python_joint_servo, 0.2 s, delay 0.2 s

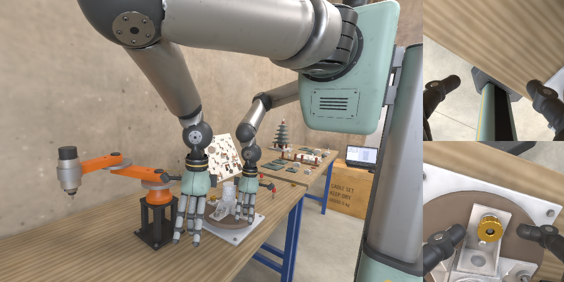R joints 73 4 -118 104 -62 -23 75, 308 33 76, -2 5 -100, -39 92 6, 52, tips 0 -39 137, 23 102 129, 0 31 132, -23 102 129. L joints 93 74 -125 135 -66 -21 -93, 304 331 180, 0 0 -100, 52 -85 0, 74, tips 0 47 145, 23 -101 131, 0 -45 146, -23 -101 131. Torso joints 882. Base. Camera -37 695 496, 62 -76 -19, -77 -64 4
right.servo_j([1.273, 0.063, -2.058, 1.809, -1.082, -0.394, 1.312])
right.gripper.move(0.052)
right.move_thumb(0.000, -0.039, 0.137)
right.move_index(0.023, 0.102, 0.129)
right.move_middle(0.000, 0.031, 0.132)
right.move_ring(-0.023, 0.102, 0.129)
left.servo_j([1.625, 1.293, -2.178, 2.352, -1.146, -0.372, -1.621])
left.gripper.move(0.074)
left.move_thumb(0.000, 0.047, 0.145)
left.move_index(0.023, -0.101, 0.131)
left.move_middle(0.000, -0.045, 0.146)
left.move_ring(-0.023, -0.101, 0.131)
torso.move(0.882)
base.move(0.000, 0.000, 0.000)

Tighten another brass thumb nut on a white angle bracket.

right.servo_j([1.292, 0.070, -2.102, 1.790, -0.999, -0.341, 1.049])
right.gripper.move(0.026)
right.move_thumb(0.000, -0.027, 0.129)
right.move_index(0.023, 0.102, 0.130)
right.move_middle(0.000, 0.014, 0.131)
left.gripper.move(0.075)
left.move_index(0.023, -0.104, 0.128)
left.move_middle(0.000, -0.044, 0.146)
left.move_ring(-0.023, -0.103, 0.129)
